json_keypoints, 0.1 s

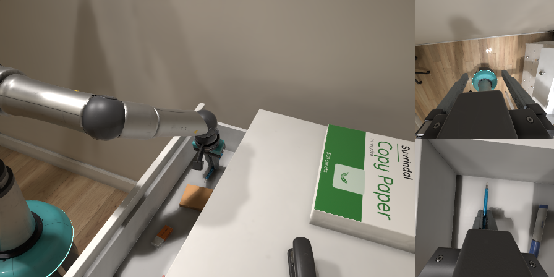R 322 -594 15, 34 0 -94, 0 -100 0, 8. L 461 -40 397, 0 0 -100, 0 -100 0, 80. Camera -414 -883 802, 70 29 -65, 40 -92 1
{"right": {"points": [281.2, -593.8, 128.2, 322.4, -579.9, 15.4, 322.4, -608.1, 15.5]}, "left": {"points": [460.4, -39.4, 517.3, 460.7, -89.6, 397.3, 460.7, 10.4, 397.2]}}

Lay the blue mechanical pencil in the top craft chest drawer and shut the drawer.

{"right": {"points": [281.5, -593.1, 124.4, 322.2, -580.0, 11.5, 322.2, -606.1, 11.5]}, "left": {"points": [460.7, -39.9, 517.1, 460.9, -90.0, 397.1, 461.0, 10.0, 397.0]}}
